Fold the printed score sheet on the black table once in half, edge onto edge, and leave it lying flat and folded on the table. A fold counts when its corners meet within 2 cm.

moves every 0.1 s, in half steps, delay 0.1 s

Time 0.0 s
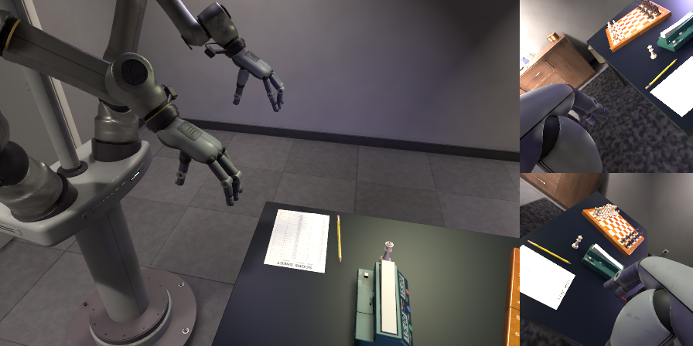C534 R471608399500600500595500470106t516488636i528615637m505616638r482616634 L493607495499600500405499531105t517512636i528385637m505384638r482384634

hold
Lt508496501i500496499m500499500
Lt540471501i501489495m500488499r500496499
Lt563438485i503473485m500473494r498484494
Lt556410463i504465475m500458482r497470485
Lt513404448i504469474m500460477r497470483
Lt485432459i502482482m500476483r497473480
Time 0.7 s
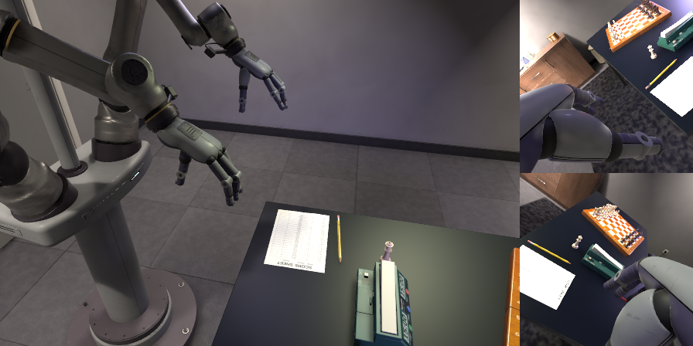C534 R471608399500600500595500470106t516488636i528615637m505616638r482616634 L493607495499600500405499531081t580457624i531360624m506358632r481368628

Lm500487488
Lt485486491r499490490
Lt493494496i500499499
Rt508504502i500504499m500501500 Lt495496498
Rt541529501i502517492m500512499r500505499 Lt497499500
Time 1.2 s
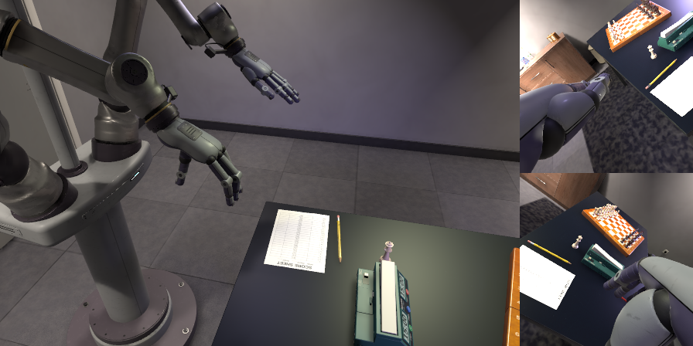C534 R471608399500600500595500470106t516488636i528615637m506616638r482616634 L493607495499600500405499531034t564387582i533342606m506330611r478340607

Rt563562486i503527485m500527494r498516494
Rt556590463i504538472m500542482r497530486
Rt513597448i503527478m500540477r497530483
Rt485568459m500524484r497528478
Rt477535480i500503496m500512488
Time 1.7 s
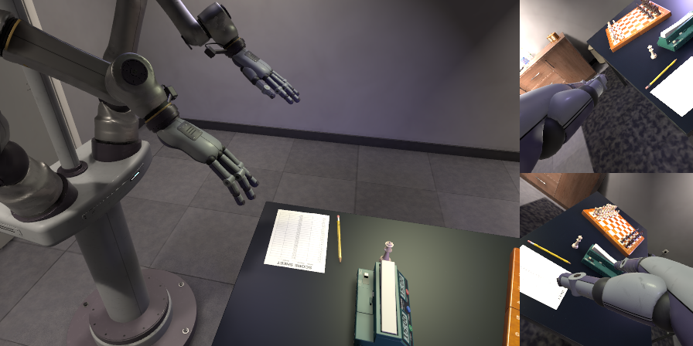C534 R471608399500600500595500470062t589577603i533653612m506657623r480643622 L493607495499600500405499531033t561386582i533341606m505330611r478339606

Rt487511495i500502497m500505494r499509490
Rt492505499i500502497
R485516506499492503500t494503499m500502497 L502508499500504500500
R465540514497480510500t496503498 L507520495502512499500
R451558519496472512500m500500499 L510530494503516497500
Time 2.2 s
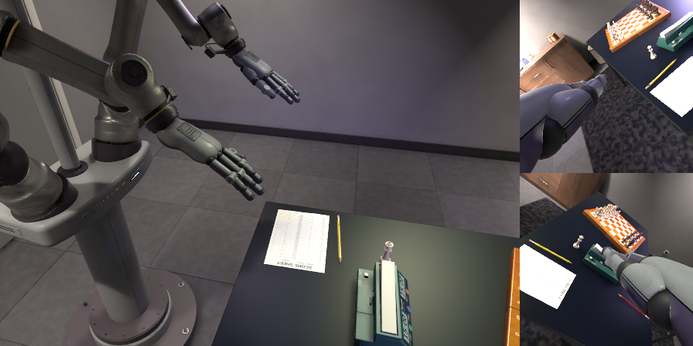C534 R469610399499600499596501472035t563613583i533658606m505670611r478660606 L493608495499600500405499532034t561386582i533341606m505330611r478339606

R450568519497468514500m500499500 L510536494503518497500
R451572517499466513500t501500500 L512540491502520499500
R455574515501466513500 L515542490501522497500
R458576514502466512500t501499500m500500501 L517546489499524498500
R464580512504466509500t499500500 L519548488499524498500
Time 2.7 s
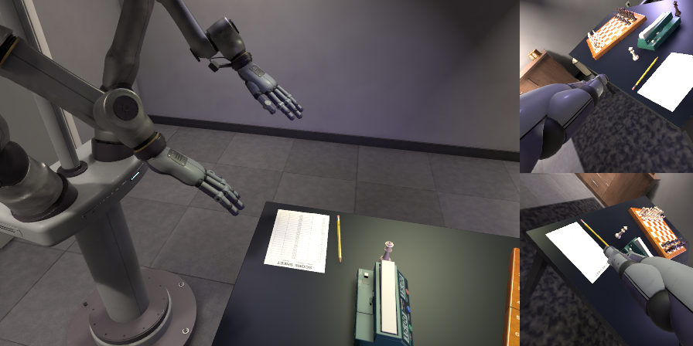C534 R456628404488599495599512502034t563614582i533658606m505670610r478660606 L497618493501600502413500549034t561386582i533341606m506330611r478339606

R471582507505466509500 L522552485497524499500
R477582507507466506500 L522554485496526500500
R484582502510468503500t497501500 L525556486495528498500
R489582498511470500500t501500500 L524558484495528498500
R494582496512472498500t501500500 L528562483493526498500
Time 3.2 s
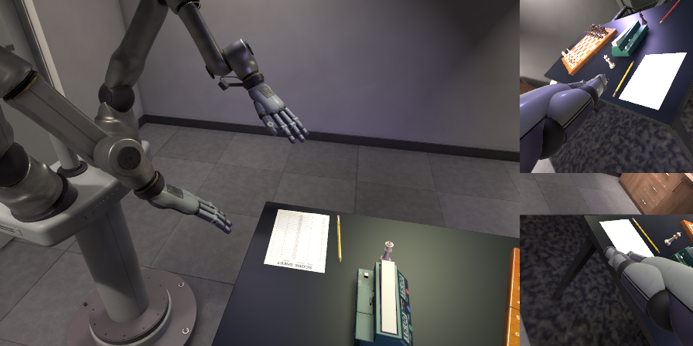C534 R448650406483598495592518534034t561614582i533658606m506670611r478660606 L502633489503600499427503569034t561386582i533341606m505330611r478339606

R500580494512474493500t501500500 L529562480491526499500
R505578492511476489500t499500500 L529564480491526499500
R510574492510478487500 L529566480490526497500
R513570491511480485500t501500500 L530564478490526495500
R516566487511482483500t500500501 L529564476490526495500
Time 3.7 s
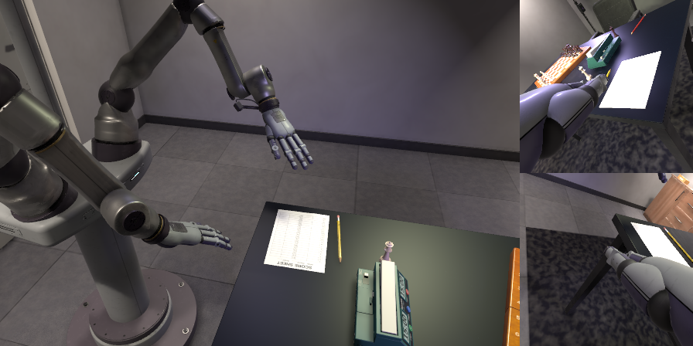C534 R448672405490599502581507558033t561614582i533658606m505670611r478660606 L509651483503599490447510585034t561386582i533341606m506330611r478339606

R517562489510484481500t499500500 L529566476487524494500
R520558490507484480500 L527564477487524494500
R522554489505486479500t497501500 L527560477488522492500
R522548489504488477500t493503500 L527558477490520491500
R522540489504490477500t497501500 L526554477490520491500
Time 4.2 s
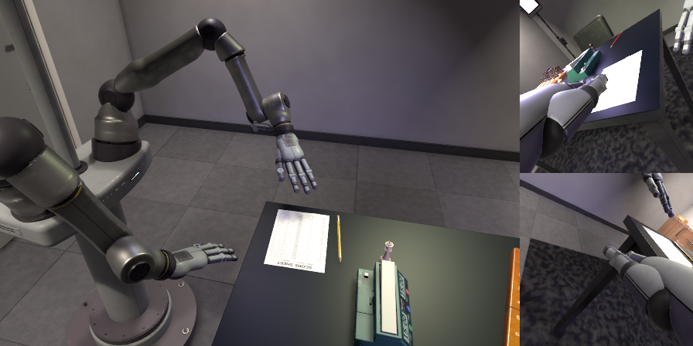C534 R454689402507599510570488570034t562614582i533658606m506670611r478660606 L517668476505598479469522593034t561386582i533341606m506330611r478339606

R521536492503492480500t501500500 L524548478490518491500
R515524494501494485500 L516534485493512494500
R506510498t503499500
L502502499499500498500
hold
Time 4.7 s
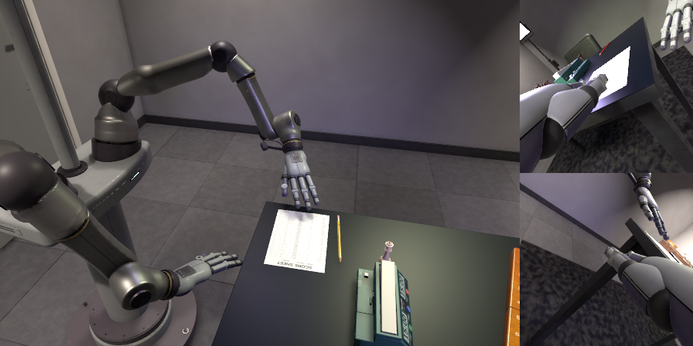C534 R459696401521597514563476574033t561615582i533658606m506670611r478660606 L522679472507596472484529594034t561386582i533341606m506330611r478339606

hold
L500500500
L499512496
L498526490
L499528492
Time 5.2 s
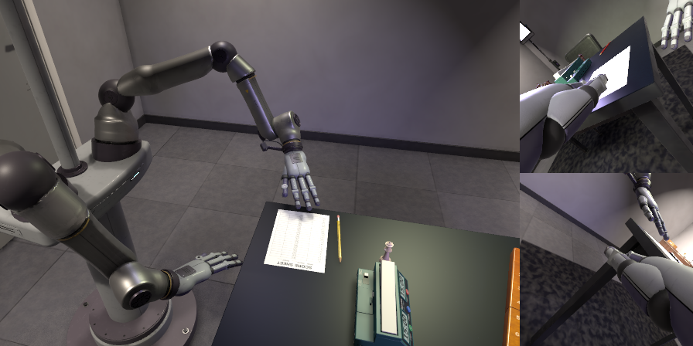C534 R459696401521597514563476574033t561614582i533658606m506670611r478660606 L522680471508596472483529594034t561386582i533341606m505330611r478339606

L499524498
L501522502
L500518500
L500514500i500501501
Li500502502
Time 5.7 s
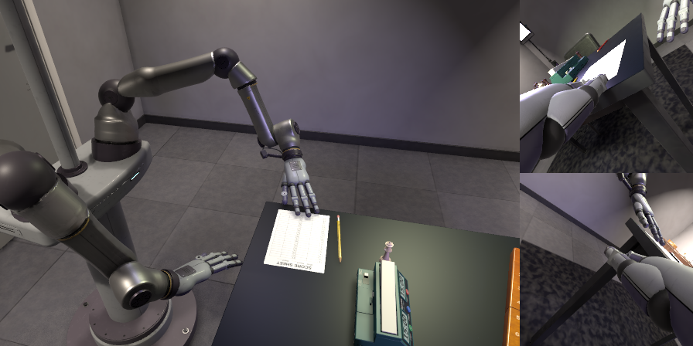C534 R459696401521597514563476574033t561614582i533658606m505670611r478660606 L522685470508595470484531594036t561386582i534339603m505328608r478339606

Li500503503m500504504
Lm500504505r500500499
Li499504504m500505506
L496506501i499504505m500505507r500501500
R499500498 L482508505504502500500i499505506m500506507
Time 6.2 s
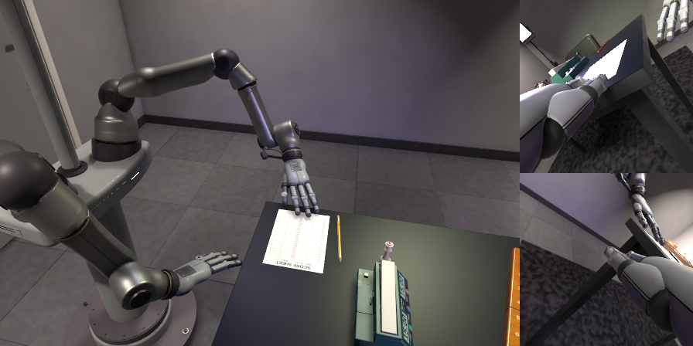C534 R459696401521597514563476574033t561614582i533658606m506670611r478660606 L522686470508595469484531594036t561386582i534339602m505328607r478339605

R500500496 L469508508505506502500m500506507r500500501
R500498496 L454508509507510502500i499505506m500505506r500500501
L447508512506510500500i499505506m500507508
R499500498 L443510513507512502500i500503505
R499500496 L443510513507512502500m500507508
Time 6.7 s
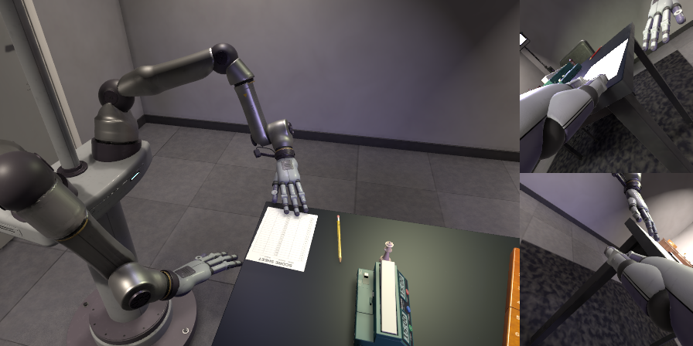C534 R459696400521597514563476574033t561614582i533658606m506670611r478660606 L514685472507595469488532594035t561386582i534340603m505328609r478340606

R499498496 L449510511507510502500i499505506
R500494496 L458510508507508502500m500508509
R501472497 L475510503507506502500i499504505
R500446500 Li499506507m500508509
R501436502 L494510502m500508509
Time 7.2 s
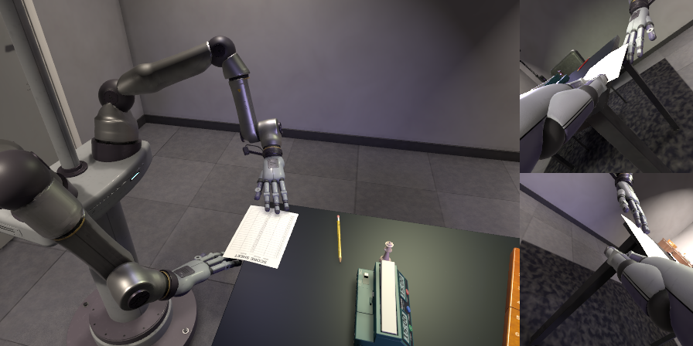C534 R459693399521597514563476574033t561614582i533658606m506670611r478660606 L503685474505595468495532594035t561386582i534340604m506329609r478340606

R502442499 L496510501
R511456496 L502512499m500508510
R526468494 L512512498i499506506
R556480489 L526512494
R584484485 L539512491i499506507m500511511
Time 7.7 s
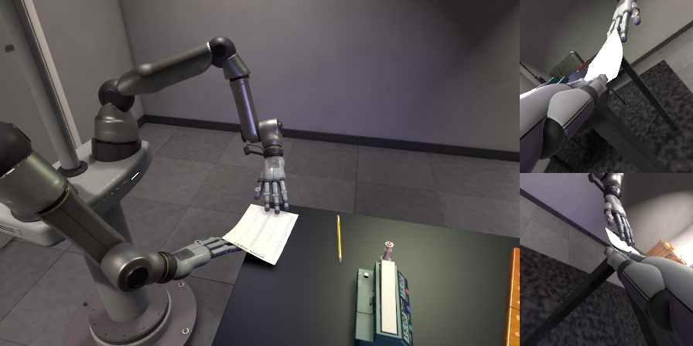C534 R462679399521597513563476574033t561614582i533658606m506670611r478660606 L504685474504594467496533594034t561386582i534341605m505329610r478340606

R596484482 L547512488i499507507m500511511
R600480483 L549512488m500510510
R595476485 L547512488i499506506m500508508
R585470493 L541514490i499507507m500507507
R564466505 L528514494i499506507
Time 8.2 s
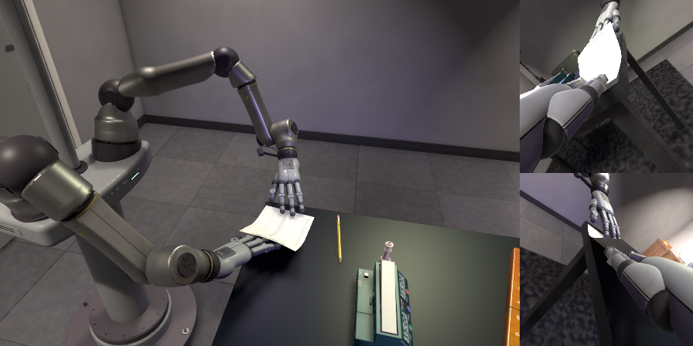C534 R486674395520597513563477574033t561614582i533658606m506670611r478660606 L516685471504594467497533594033t561386582i533343606m506331612r478340606

R545462521 L516512498
R530464538 L508512499m500508508
R522468545 Li499506507
R512482532 Li499505506m500508509
R504496511502500499500 Lm500508509
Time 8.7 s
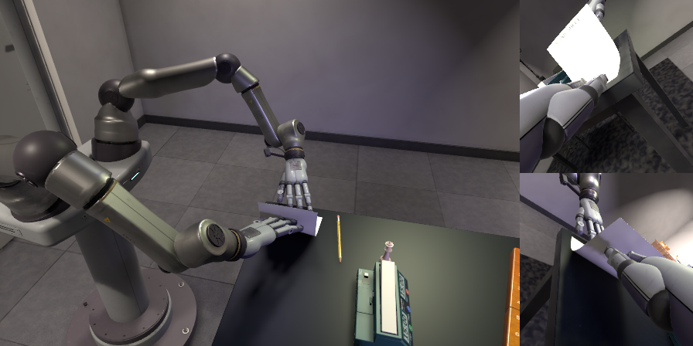C534 R498664402520597513563477574033t561614582i533658606m505670611r478660606 L520685470504594467497533594033t561386582i533342606m506331612r478340606

Li499504505
Lm500506507
hold
Li499504504
R500500500 L497512499i499503504
hold
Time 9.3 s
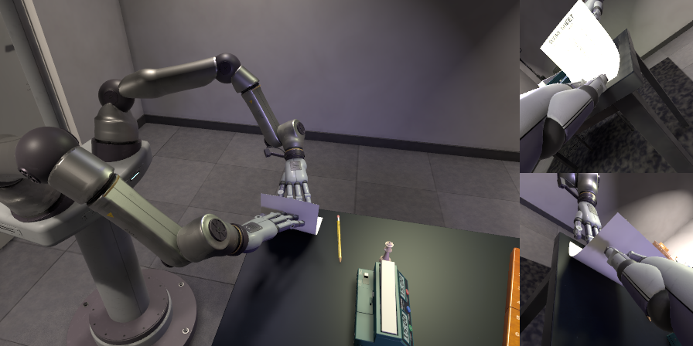C534 R499664403521597514563476574033t561614582i533658606m505670611r478660606 L520685470504594467496533594034t561386582i533341606m506330611r478340606

Li499504505
hold
Li499503504
R501500502 Li499504504
R506502521
R513504544
R514512548 Li499505505
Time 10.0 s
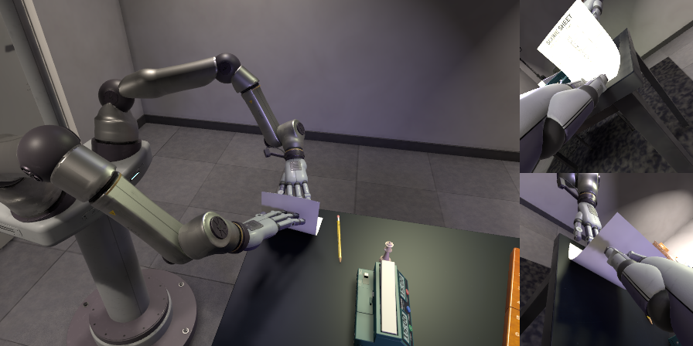C534 R499664407521597514563476574033t561614582i533658606m506670611r478660606 L520685470504594467496533594034t561386582i533341605m506330611r478340606

R514522535
R509530524 Li499505506
R506534515
R503524507
hold
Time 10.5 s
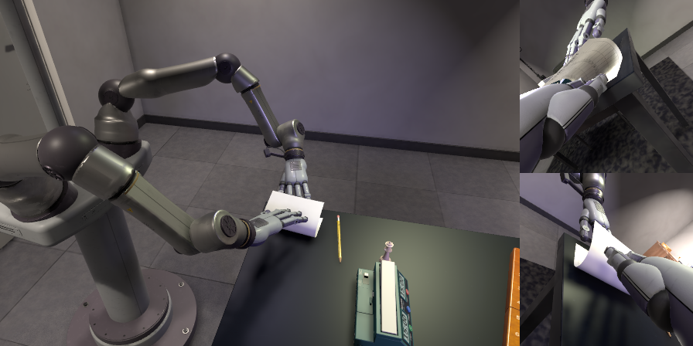C534 R502671414520597514563476574033t561614582i533658606m505670611r478660606 L520685470504594468496533594034t561386582i533341605m505330611r478340606

hold
Lm500508508
hold
hold
hold
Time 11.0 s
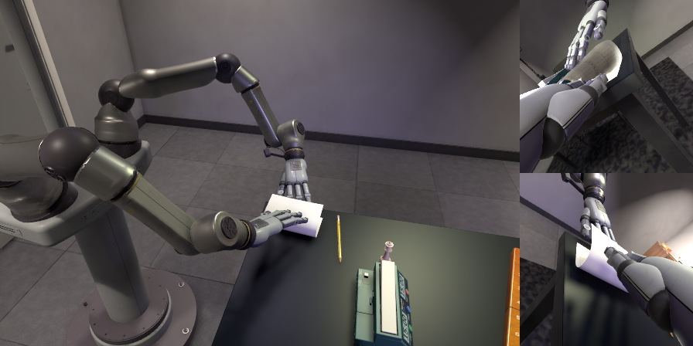C534 R502671414521597514563476574033t561614582i533658606m506670611r478660606 L520685470504594468496533594034t561386582i533341605m505330611r478340606

Lm500508509
Lm500509509
hold
R500508500 Lm500508509
R500518500 Lm500509510
R502528499
R502534499 Lm500508509
R500538500
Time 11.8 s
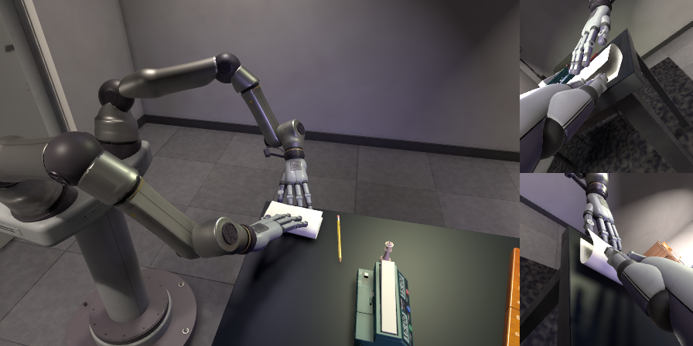C534 R502676414521597514563476574033t561614582i533658606m506670611r478660606 L520685470504594467496533594033t561386582i533342606m506330611r478340606

R500536500 Li499504505
R500538500501500497500 L498510501m500508508
R503538501505502496500 L498506501
R503538503510500492500m500499501 L497500499
R505542507516500485500 L497492499m500507508
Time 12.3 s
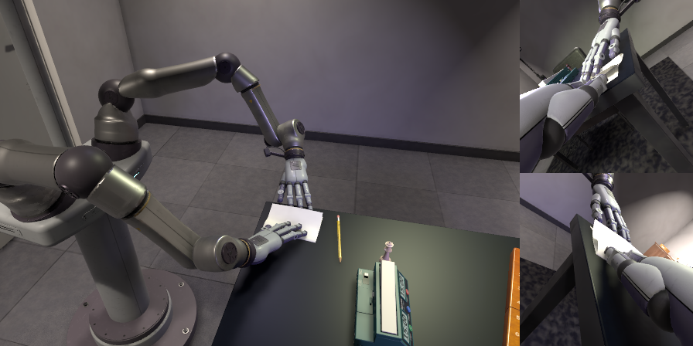C534 R503684415524595518562471573036t561614582i534661602m505673607r478660605 L520684470504595468496532595033t561386582i533342607m505331612r478340606

R505536507513502489500i499496505m500496505 L498490507m500506507
Ri499496506m500496505 L501494519i500501501m500504505
Ri499495506m500496505r500499502 L505492535i500497497m500502503
Ri499495507m500496505 L508486544i500496495m500503503
Rt500498504i499494507m500495506 L508488538m500498498
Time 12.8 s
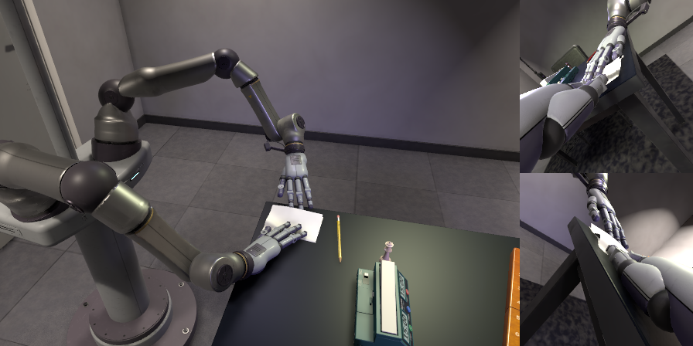C534 R504687416532591528559458569034t561616579i534661602m505672609r478661605 L521682475504595471496530595030t561386582i533344608m505336618r478340606

Rt500497504i499494508 Lm500497496
Rt500497505m500495506 L501498502i500499498m500494493
Ri499495507 L500500500i500499498
Rt500497505i499495506m500495506
Rt500497505 Li500501500
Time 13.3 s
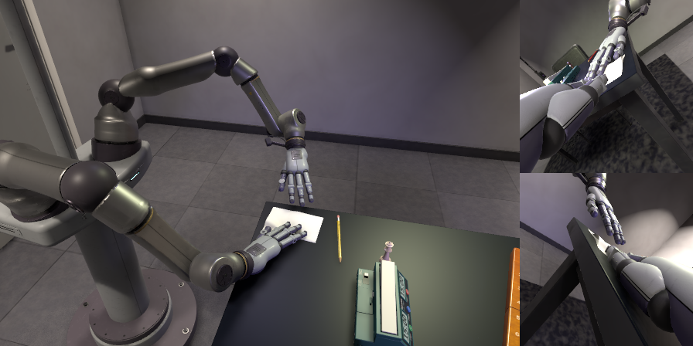C534 R504687416532590528559458569034t561615580i534660604m505671610r478660606 L521680479504596471496529596034t561386582i534341605m505331612r478340606

Rt500497506i499495506r500500499 Li500501501
R497502499t499497506 L500494504
R497480499t500497506 L497484510
R494458496t500497505i499494505 L490464523
R486438491t500499500i500498502m500500499 L482448537
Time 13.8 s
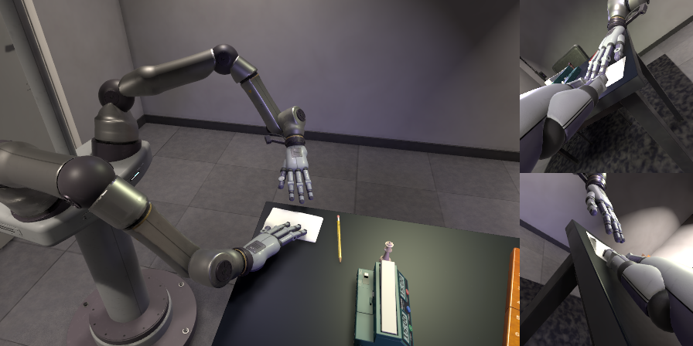C534 R503684416531591526560460569033t561612586i533656609m506667615r478660606 L521678480504596471496529596033t561386582i533341605m505330611r478340606

R465428477t500501498i500503497m500503496 L477440552
R443426464t500502497i501504496 L473444558
R431436454t500502496i500503496m500503497 L475456552
R426448452500498500500 L481472544
R437466458 L487486528
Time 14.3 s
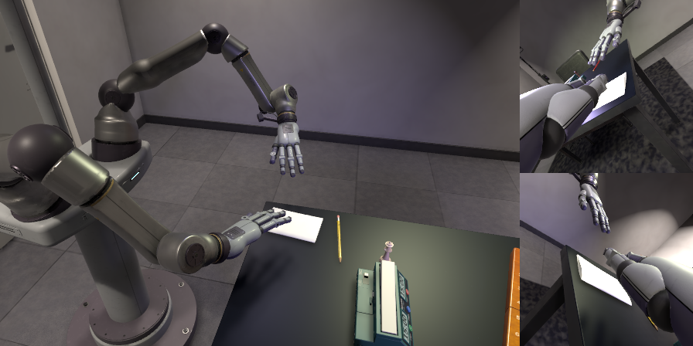C534 R490666407531592525560461570034t561614583i533658606m506670611r478660606 L515664494504596471496529596033t561386582i533341605m506330611r478340606

R452480471
R475492484
hold
hold
hold
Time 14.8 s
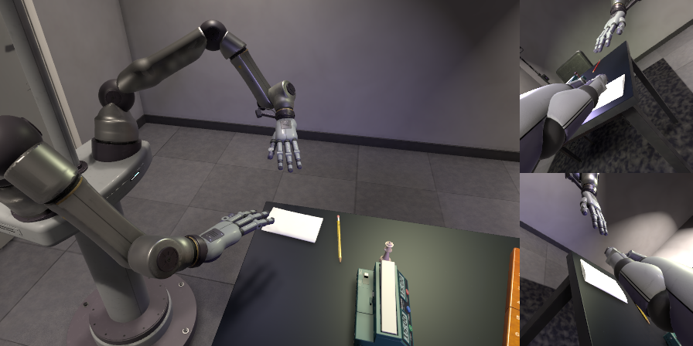C534 R482662401531592525559461570034t561614581i533658606m506670610r478660606 L513663497504596471496529596033t561386582i533342605m506330611r478340606

L500500500
hold
hold
hold
hold
